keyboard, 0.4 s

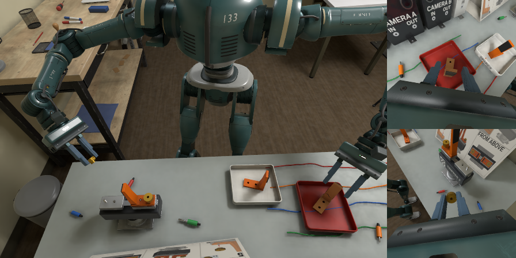R -351 543 368, 55 71 -44, -44 -20 -87, 23. L 372 616 288, -52 71 -47, -66 1 75, 50. Base. Camera 1502, -5 76 65, 100 7 0

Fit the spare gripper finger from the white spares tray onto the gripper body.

R> x23 L> a32 r40 w15 e7
